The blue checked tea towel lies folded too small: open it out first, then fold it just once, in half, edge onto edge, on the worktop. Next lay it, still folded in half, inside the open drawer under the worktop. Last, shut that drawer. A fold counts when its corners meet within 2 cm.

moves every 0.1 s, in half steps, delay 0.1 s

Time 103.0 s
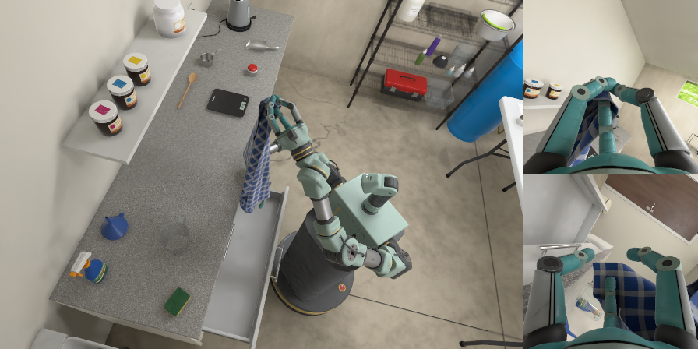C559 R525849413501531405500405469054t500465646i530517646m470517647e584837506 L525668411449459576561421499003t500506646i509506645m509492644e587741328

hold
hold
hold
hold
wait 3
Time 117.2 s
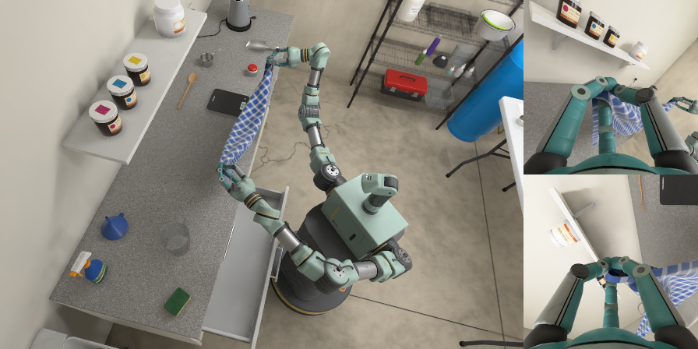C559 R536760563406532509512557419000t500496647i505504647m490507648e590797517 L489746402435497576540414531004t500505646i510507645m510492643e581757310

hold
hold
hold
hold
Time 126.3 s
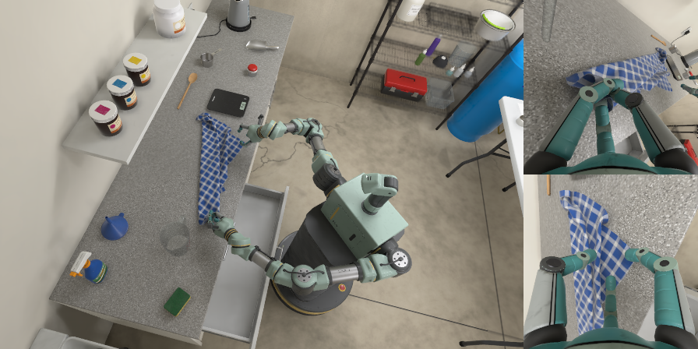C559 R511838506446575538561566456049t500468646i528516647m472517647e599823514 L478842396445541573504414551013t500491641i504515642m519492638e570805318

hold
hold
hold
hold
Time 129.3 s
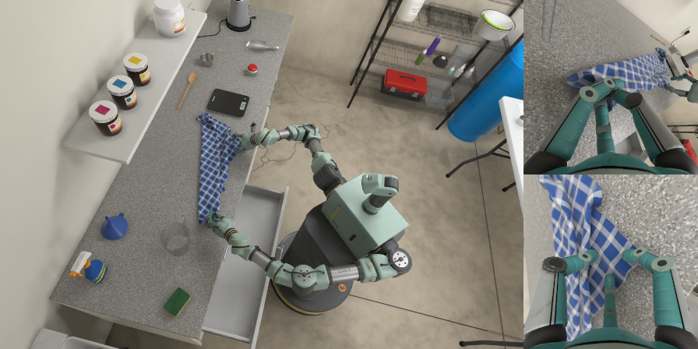C559 R503854504445576535564565459040t500471646i525512646m475512646e597831511 L478842396445541573504414551014t500491641i504515642m519492637e570805318

R510502498t500504500i496500500m505500500
R509502496t500504500i496500500m504500500
R507502496t500504500i496500501m504500501
R507502496t500504500i497500501m504500501e497508497
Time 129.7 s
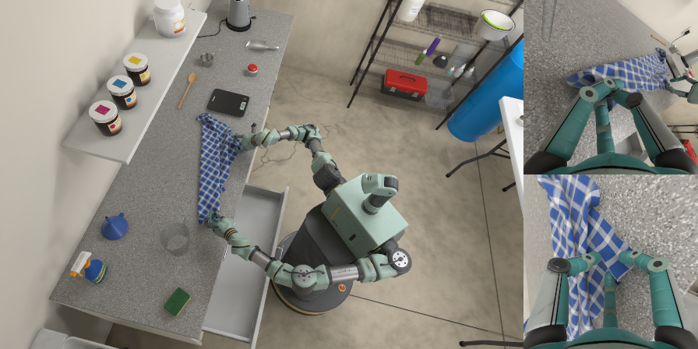C559 R504854504445576535564565459029t500476646i520509646m480510646e597831511 L478842396445541573504414551014t500491641i504515642m519492637e570805318

R505504497t500504500i496500501m504500501
R505504497t500504500i496500500m504500500
R506504499t500504500i496500500m504499500
R508504498t500504500i496500501m504500501
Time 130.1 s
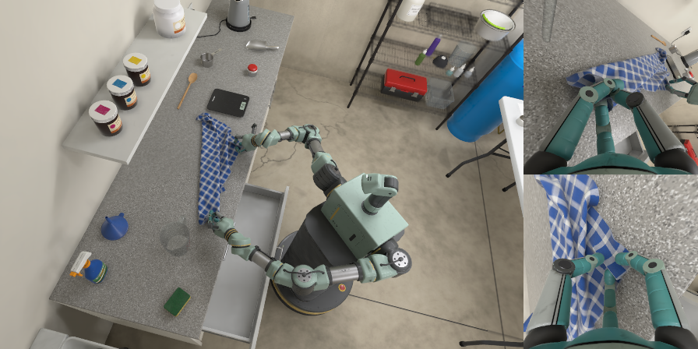C559 R504855503445576535564565459019t500481646i515507646m485507646e598832510 L478842396445541573504414551014t500491641i504515642m519492637e570805318

Rt500504500m504500501
Rt500504500i497500501m504500501 Lt500486488
Rt500505500i496500501m504500501
Rt500505500i496500500m505500500
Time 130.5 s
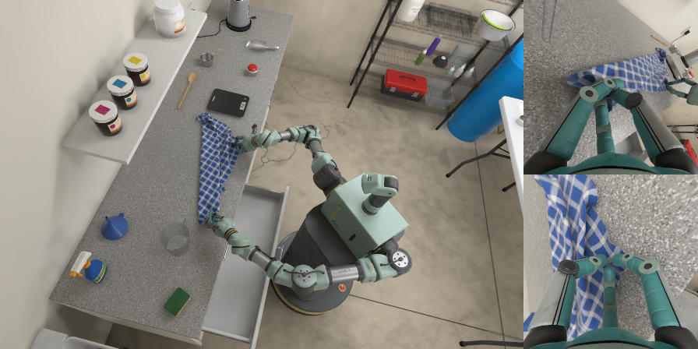C559 R505855503445576535564565459009t500486646i511504646m489504646e598832510 L478842396445541573504414551014t500491641i504515642m519492637e570805318

Rt500505500i495500500m505499500
Rt500505500i495499500m506499500
Rt500505500i495499500m506499500
Rt500506499i494498500m503501499
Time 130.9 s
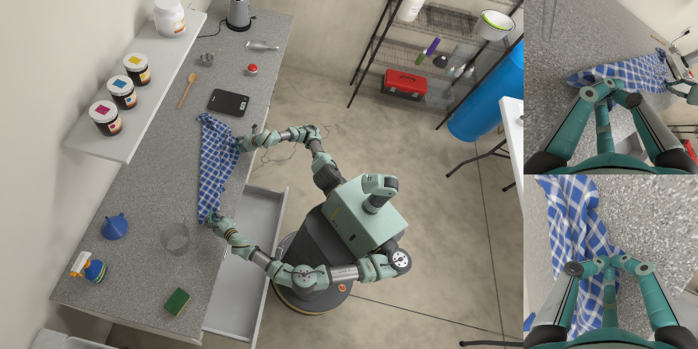C559 R505855503445576535564565459003t500490648i509503648m491502648e598832510 L478842396445541573504414551014t500491641i504515642m519492637e570805318

R504502501500500498500t500502499i493498499
Rt500507497i492497496m509497496
Rt500517491i480490486m523490486
R502500500t500527483i469485473m534484473
Rt500530478i465483466m538482466
Ri466483467
Rt500529479
R504498501m538482467 L504494499
R510484508502498501500 L506484499
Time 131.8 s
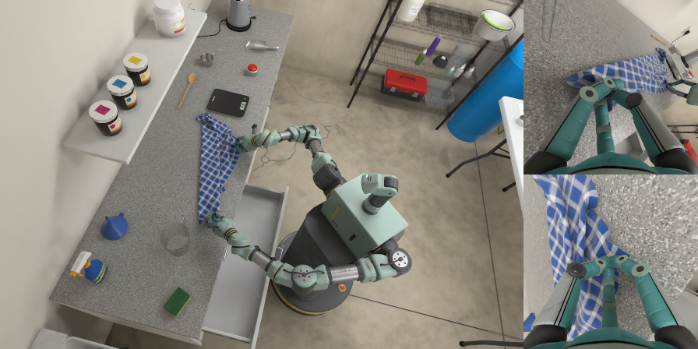C559 R505855503446576534565564459000t500492647i506500647m491501647e598832511 L478842396445541573504414551014t500491641i504515642m519492637e570805318

R518466516503496505500e516502498 L508470498502498501500
R524448523504496507500e525502500 L512458497503498503500
R527436527504496509500i466483468e525500500 L516450496505498505500
R529422528505496511500e525494502 L519440495505498505500
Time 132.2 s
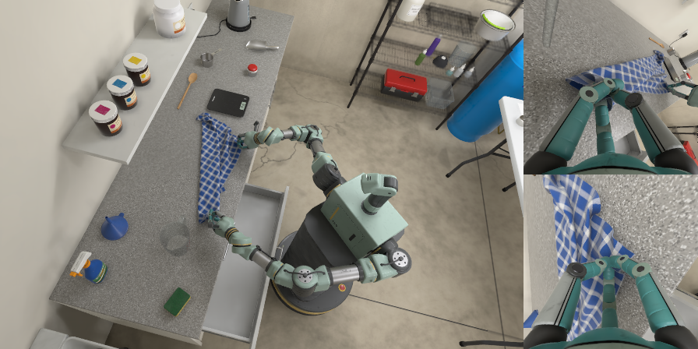C559 R507850506443574535564567461000t500493647i506501647m493500647e601832511 L478838396444540573505414550014t500491641i504515642m519492637e570802316

R534410531505494513500e530490503 L519430493506496507500
R536394533504494516500e530486505 L523416493506496509500
R541386534504492516500e526480506 L527410494508496508500
R541380534502494516500e518478508 L531404493508496508500
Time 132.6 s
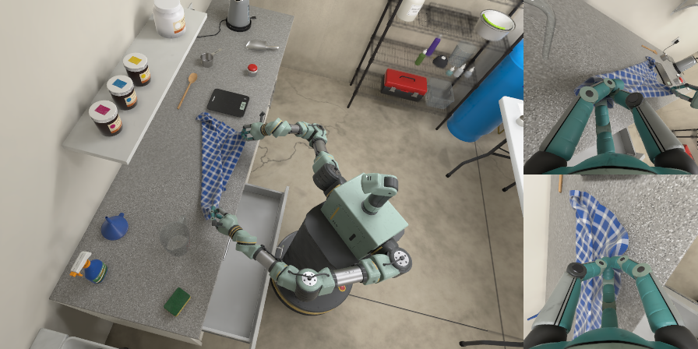C559 R512835511436569534560572465000t500494646i505502647m492500647e606831511 L481827395441535573507412548014t500491641i504515642m519492637e571794311

R542378531502494516500e517470510 L531402493508496508500
R540376530502494518500e515468511 L531402493507496511500
R542376529502492518500e511464510 L531400493509496510500
R541376527502494518500e509462510 L533400492509496510500m511525480
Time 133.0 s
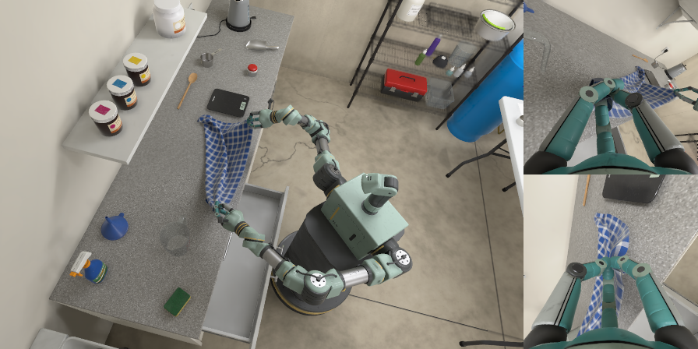C559 R518815516429562532554578468000t500494646i505502647m492500647e610826513 L485811394438529573511411544014t500491640i504515642m519492637e574781306

R542376523500494516500e503456512 L535396490509496510500
R541376519501494514500e503446514 L537390489507496511500
R544376512501494514500e505440513 L538386489506496509500
R543374508501496514500e507434513 L542382488506496509500
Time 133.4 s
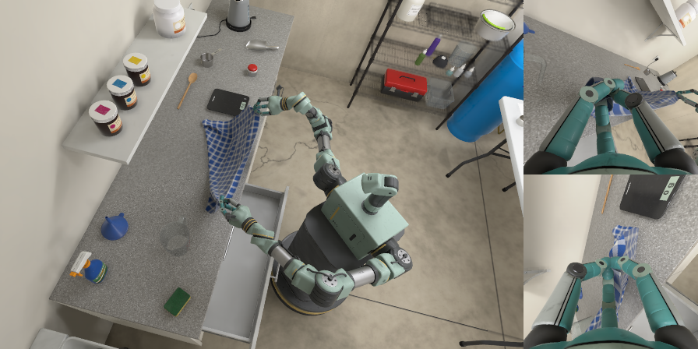C559 R524795520422556529548583470000t500494646i505503647m492499647e612818514 L490793393434522572515410540014t500491641i504515642m519492637e579767303

R544374504499496515500e507430511 L545380489506496509500
R544374504499496515500e508428508 L544378488504496509500
R546376502499496513500e510426506 L545378489504498509500
R546378502499496513500e511424504 L546382487504498509500
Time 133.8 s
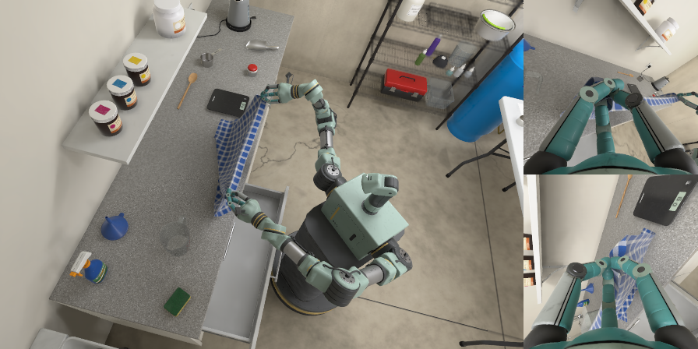C559 R531774521418550527542586471000t500494646i505503647m492500647e614806516 L497774391432516571518409538014t500491641i504515642m519492637e587752301

R548384501501496512500e514426499 L550388486506498509500e532454495
R547396499500496510500e518436496 L550402486506498507500e551444490
R547412497500496508500e519446495 L548416487505498505500e548452493
R544428496499498506500 L549426489503498505500
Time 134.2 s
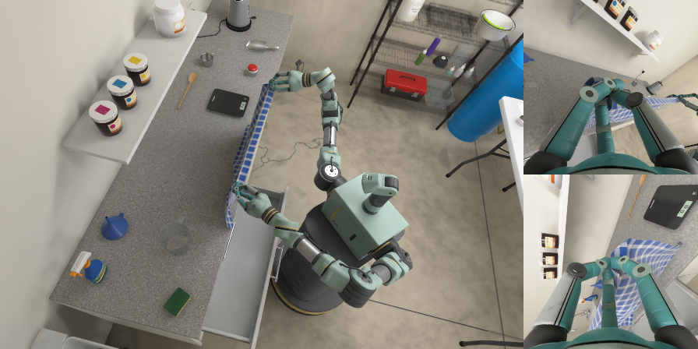C559 R538756521414545525538588472000t500494646i505503647m491499647e617794516 L504756389430511571521409536014t500492641i504515642m519492637e595742299

R542444496501498506500 L545446489
R532462497 L533468492
hold
L505494497
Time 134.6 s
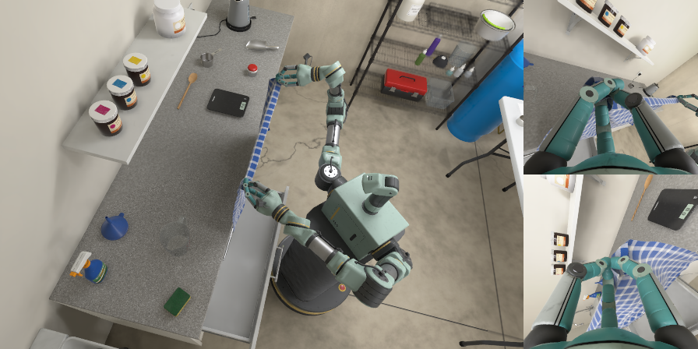C559 R544747521413542524536589472000t500494646i505503647m491499647e621786515 L511748387430509570523409535014t500491641i504515642m519493637e603734298

hold
L502496500
hold
L506496499500500502500
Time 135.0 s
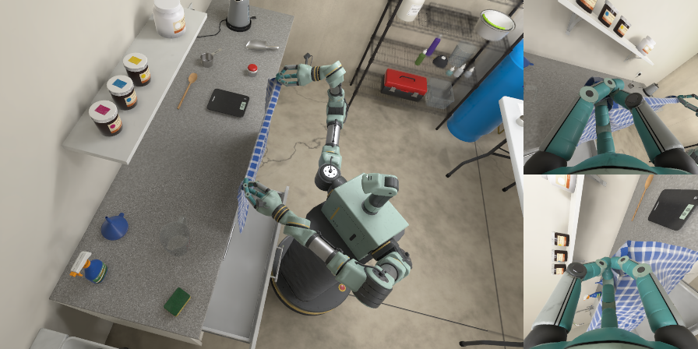C559 R544747521413542524536589472000t500494646i505503647m491499647e621786515 L510748387430510570523409535014t500491641i504515642m519492637e604734298

L506496499
R506498499
R506498501
R506498501
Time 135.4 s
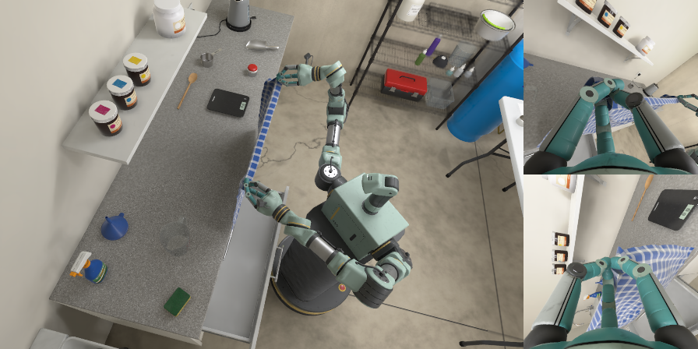C559 R545747521413542524536589473000t500494646i505503647m491499647e621786515 L511748387430509570523409535014t500491641i504515642m519492637e604734298

hold
hold
hold
hold
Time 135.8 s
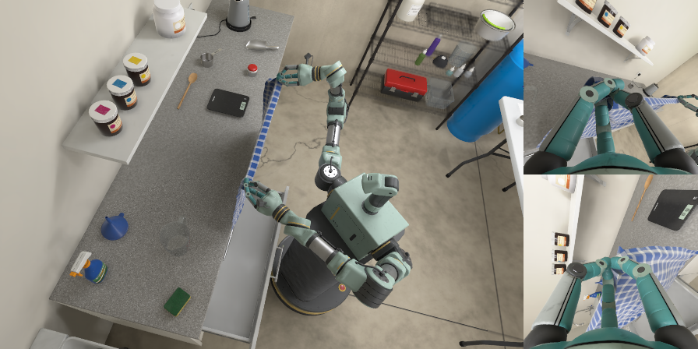C559 R545747521413542524536589472000t500494646i505503647m491499647e622786515 L511748387430509570523409535014t500491640i504515642m519493637e604734298

hold
hold
hold
hold
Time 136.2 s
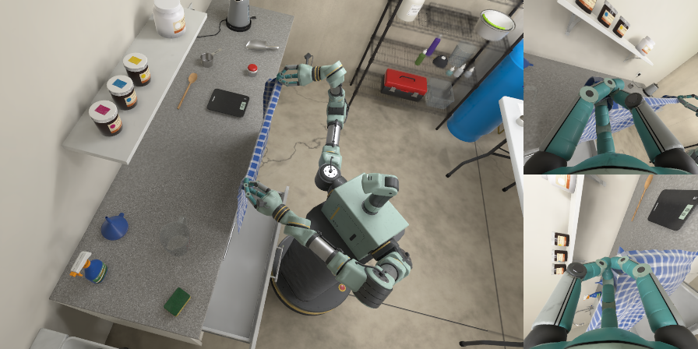C559 R545747521413542524536589472000t500494646i505503647m491499647e622786515 L511748387430509570523409535014t500491641i504515642m519493637e604734298

hold
hold
hold
hold
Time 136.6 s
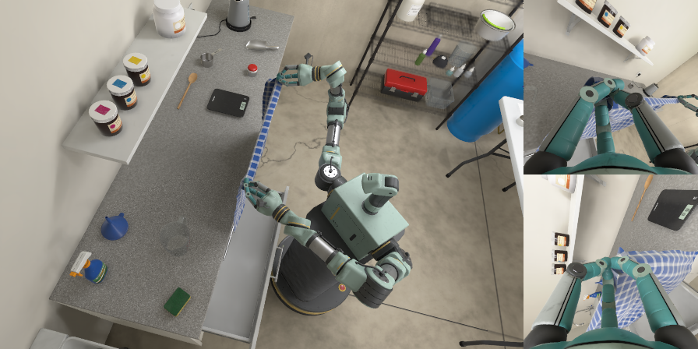C559 R545747521413542524536589472000t500494646i505503647m491499647e622786515 L511748387430509570523409535014t500491641i504515642m519492637e604734298

hold
hold
hold
hold
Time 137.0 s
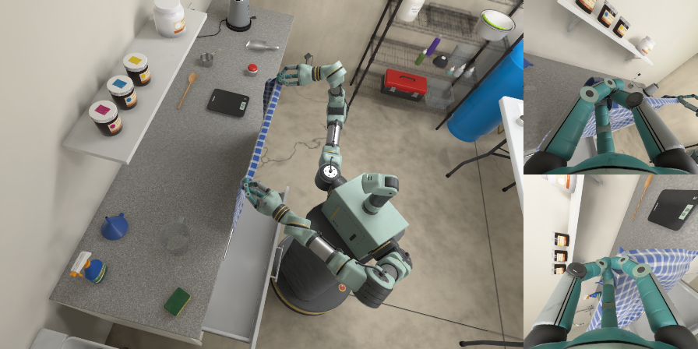C559 R545747521413542524536589472000t500494646i505503647m491499647e621786515 L511748387430509570523409535014t500491641i504515642m519492637e604734298

hold
hold
hold
hold
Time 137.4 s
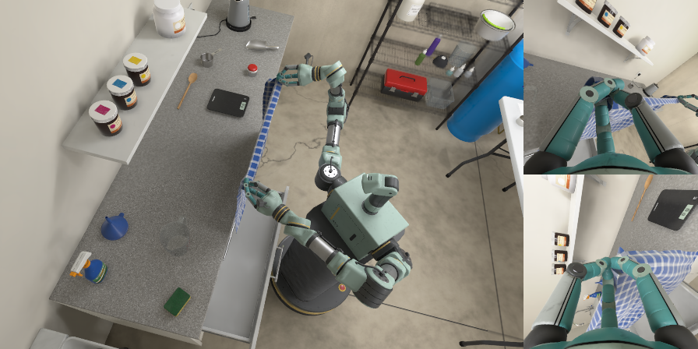C559 R545747521413542524536589472000t500494646i505503647m491499647e621786515 L511748387430509570523409535015t500491640i504516642m519493637e604734298

hold
hold
hold
hold
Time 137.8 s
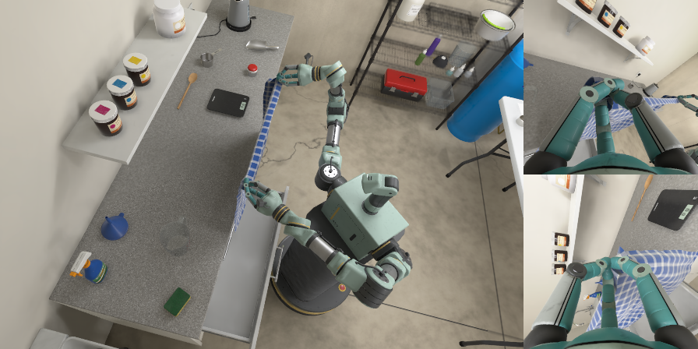C559 R545747521413542524536589472000t500494646i505503647m491499647e621786515 L511748387430509570523409535014t500491641i504515642m519492637e604734298

hold
hold
hold
hold
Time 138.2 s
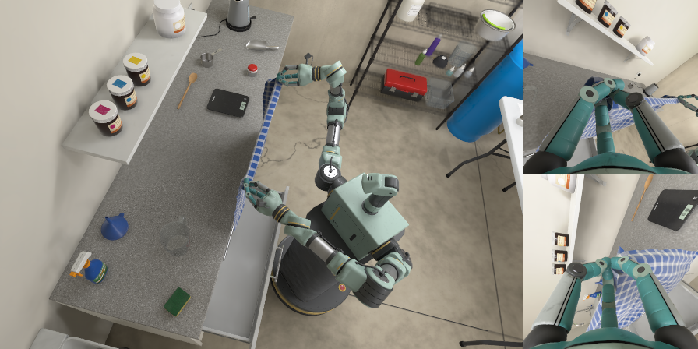C559 R545747521413542524536589472000t500494646i505503647m491499647e621786515 L511748387430509570523409535014t500491641i504515642m519492637e604734298

hold
Li466502473
hold
hold
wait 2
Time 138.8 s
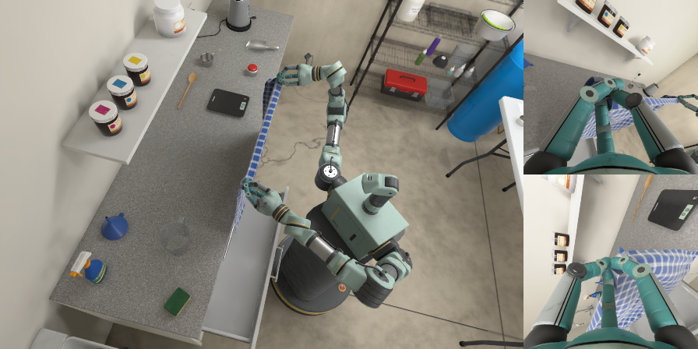C559 R545747521413542524536589472000t500494646i505503647m491499647e621786515 L511748387430509570523409535015t500491640i504516642m519493637e604734298

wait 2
R500520500 L502520500500500498500
R494544499500500498500 L498544500
R484568502 L492570502497500497500
R472578504 L484580504497500497500
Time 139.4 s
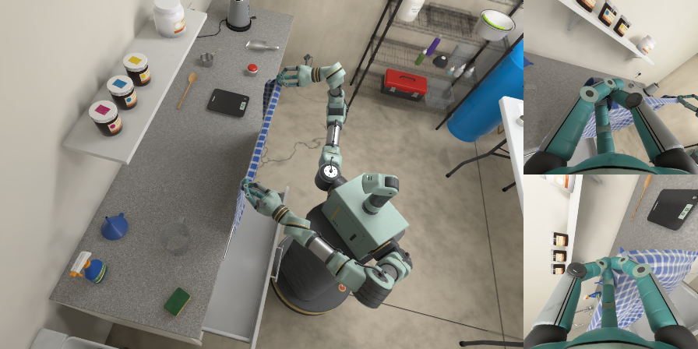C559 R545750521413542524536589473000t500494646i505503647m491499647e621789515 L511750387430510570522409535015t500491641i504516642m519492637e603735298

R452584507500502498500e452578507 L474582504497498497500
R433584512499502496500 L465582506497498497500
R413576514499504496500 L455574509499496496500
R401568517499504496500 L447568510499496494500
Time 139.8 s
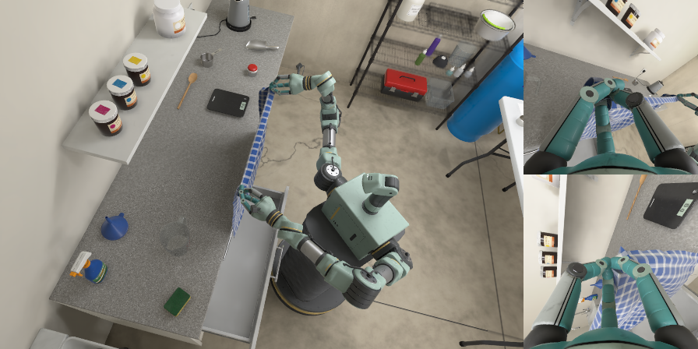C559 R537763522413543525536589472000t500494646i505503647m491499647e615802517 L506764388430512570520409536014t500491641i504516642m519493637e597740298

R397562518500506498500 L445560513501496494500
R395558518e419546495 L445558513501496496500
R395558518500506498500e420544492 L445558511501494496500
R394558519e423538489 L445558511501494496500
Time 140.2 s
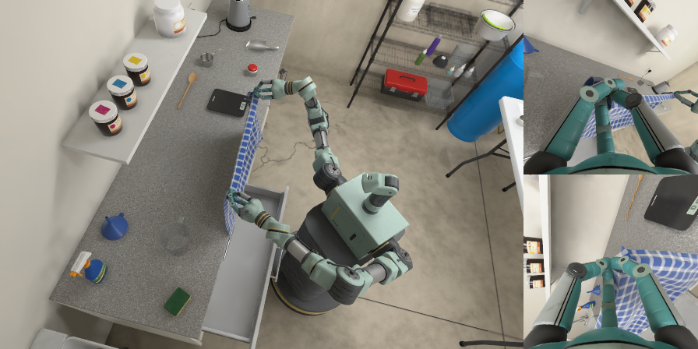C559 R520775525415545527537588470000t500494646i505503647m491499647e602810516 L497776390429515568517409537015t500491640i504516642m519493637e588749302

R394558519500506498500e436532488 L445556511501494496500
R394558519e441524487 L445556513501496496500
R395560517500506500500e448518488 L447558512501496496500
R395562515e452512489 L451560511501494496500
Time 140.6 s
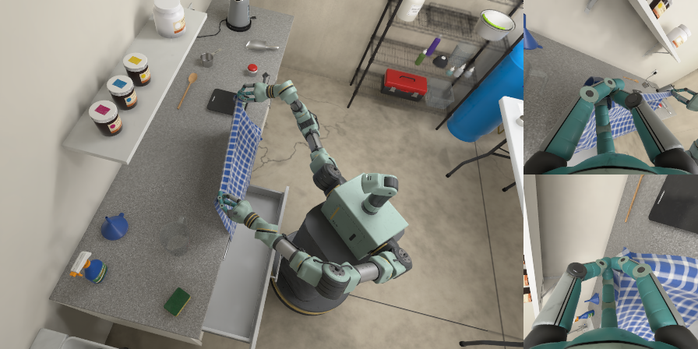C559 R501786529416546529538587469000t500494646i505503647m491499647e591816515 L487786392427516566513408537015t500491640i504516642m519493637e581758307

R398566512502506500500e456508490 L459566508501494496500
R399568507e461504491 L467572508503494493500
R402572503504504501500e461502491 L475576506503496493500
R403574498504504501500e461498491 L481580505503496493500
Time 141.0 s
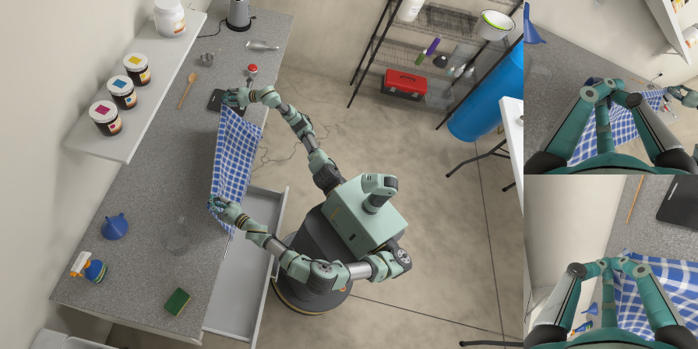C559 R483797531417547531537587468000t500494646i505503647m491499647e583817513 L479797394426518565509407537015t500491641i504516642m519493637e575769312

R403576496506504501500e458494489 L482582504503496493500
R404576496504504501500e452486489 L484582502503496493500
R403576496505504503500e448478488 L484582502503496493500
R404578496505504503500e441474485 L484582504502496491500
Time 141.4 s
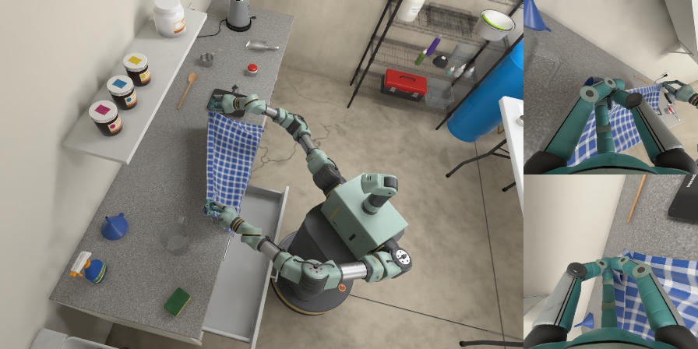C559 R466810531418546534537588470000t500494646i505503647m491499647e577817511 L475811395425520563504407535015t500491640i504516642m519493637e572780315

R404578494 L484582504502496491500
R406578493504502501500 L486580503502494491500
R414574492507502503500 L490576502503494493500
R425568489509502502500 L492568500501494494500
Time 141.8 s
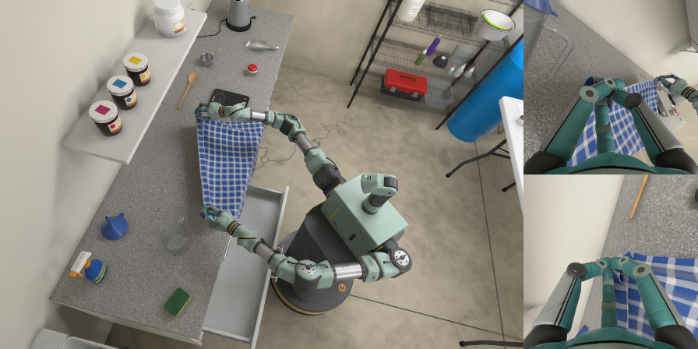C559 R449824531418545537536589471000t500494646i505503647m491499647e567812509 L471826396425523562499406534015t500491640i504516642m520493637e570792318

R438562488509500504500 L496560501500496492500
R443558487509500502500 L498556500500496492500
R447558486509500502500 L500554500500496492500
R446556482509500502500 L502552500500494492500
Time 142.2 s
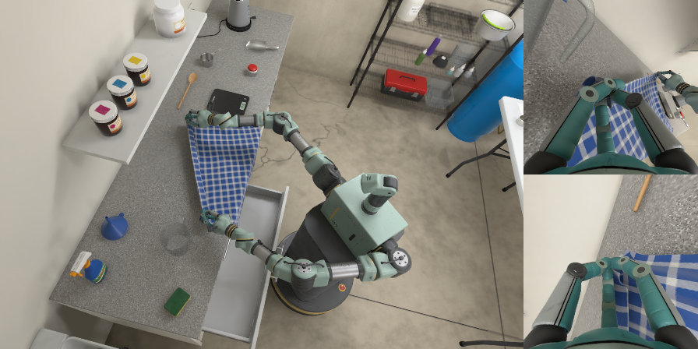C559 R437836529418541540534591476000t500494646i505503647m491499647e556804504 L469837396425526560494406534015t500491641i504516642m520493637e569800321

R451552483509500504500 L502548500501496494500
R455548484509500502500 L501544498501496494500
R462542486507500503500 L501538498501496494500
R470536486506500501500 L502530500
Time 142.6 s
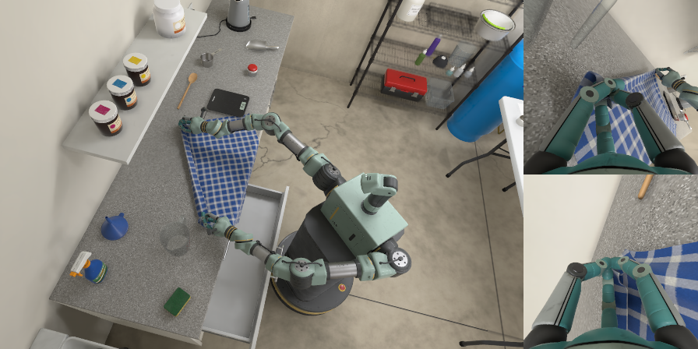C559 R427845527417537542532593481000t500494646i505503647m491499647e542797495 L469847396424529558489406533015t500491641i504516642m520493637e569806324

R481522490e470542468 L504518501e502520518
Re489536486 Le504520509
L506498499
hold
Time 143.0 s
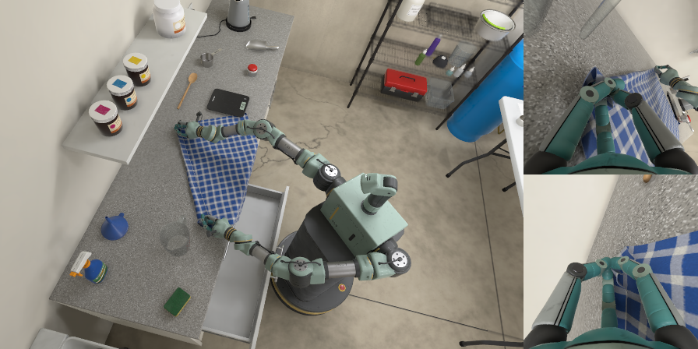C559 R422850525417536543532593484000t500494646i505503647m491499647e536800488 L468851396424531557487407533015t500491640i504516642m520493637e569809326

hold
hold
hold
hold
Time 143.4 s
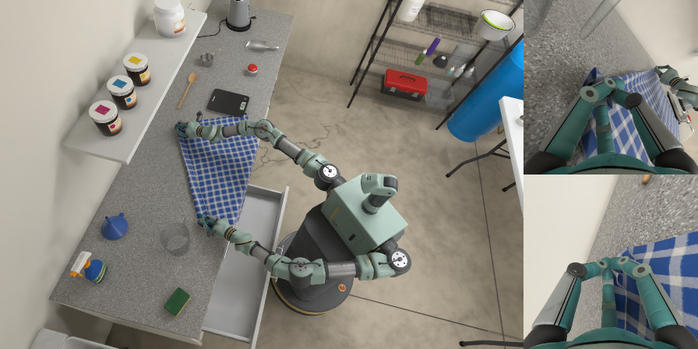C559 R422850525417536543532593484000t500494646i505503647m491499647e537802489 L468851396424531557487407533015t500491640i504516642m520493637e569809325

hold
R504494499
hold
hold
R503494497
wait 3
R504494499t500522484i472483473m533485472
Rt500504494i490493489m514496488
R504492499t500482500i514507499m490510498
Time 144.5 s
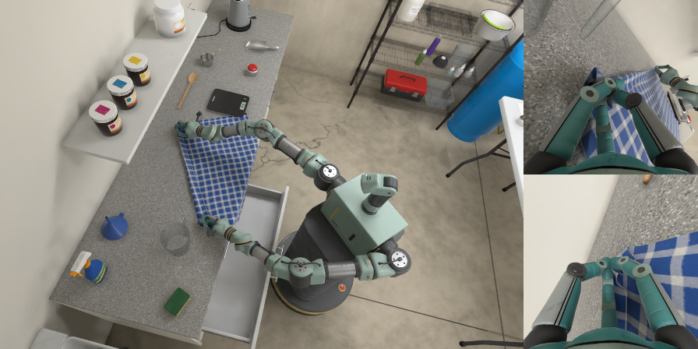C559 R422850525417536543532593484000t500494646i505503646m491499647e536801489 L468851396424531557487407533015t500491640i504516642m520493637e569809325

R502490500t500476501i523513501m480515500
R502486500t500477503i525515502m478517502
R502484500t500488501i515509502m487511502
R501482498i505503500
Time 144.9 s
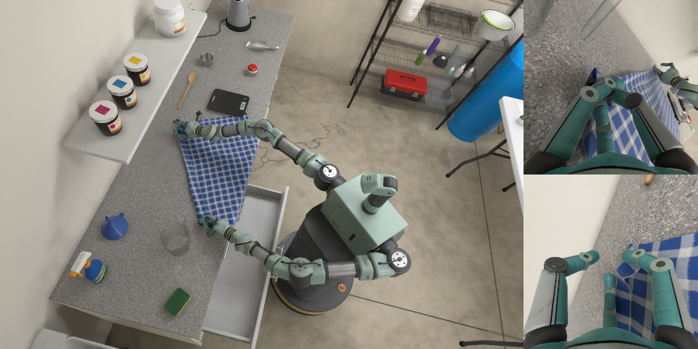C559 R422849525417536543532593484044t500470647i526515646m473513646e536801489 L468851396424531557487407533015t500491640i504516642m520493637e569809325

R501478498m501502500
R510460491m501500500 L506496501502500500500
R521442483500498500500
R534432461500494498500
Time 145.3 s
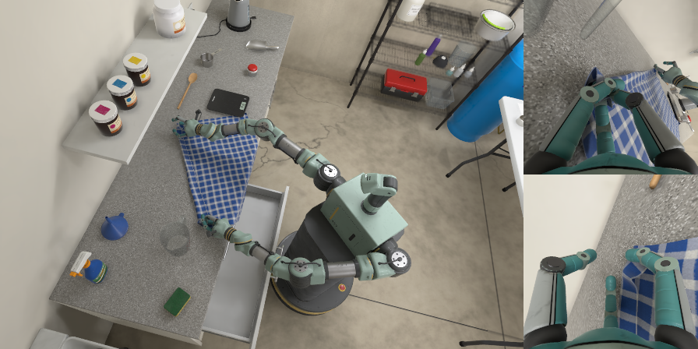C559 R422845525417536543532593484048t500468647i528516646m472516647e537800489 L468851396424531557486406533015t500491641i503516642m520493637e569809325

R543432440497488495500 L506494499
R552442414495482489500
R557452394494476485500
R560464381495472481500
